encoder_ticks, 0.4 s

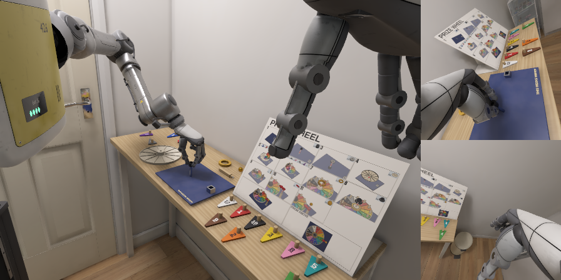R joints 45 83 -12 118 -102 90 -138, 514 -333 438, 0 0 -100, 100 0 0, 104, tips 9 -10 133, 25 112 135, 7 113 135, -11 113 131. L joints 28 86 -81 128 -1 -32 79, 448 338 75, 2 1 -100, -92 39 -1, 11, tips 16 -35 134, 26 -62 136, 6 -62 135, -11 -47 60. Torso joints 825. Base. Camera 359 -525 519, 17 91 -38, 99 -16 5
2563,2992,1911,3393,892,3077,479,104,9,-10,133,25,112,135,7,113,135,-11,113,131,2371,3026,1132,3502,2033,1684,2945,11,16,-35,134,26,-62,136,6,-62,135,-11,-47,60,825,0,0,2048

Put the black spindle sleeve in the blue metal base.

2563,2991,1911,3392,892,3077,478,104,9,-10,133,25,112,135,7,113,135,-11,113,131,2340,2987,1143,3456,2003,1694,2952,0,17,-54,128,24,-52,132,6,-53,131,-11,-47,60,825,0,0,2048
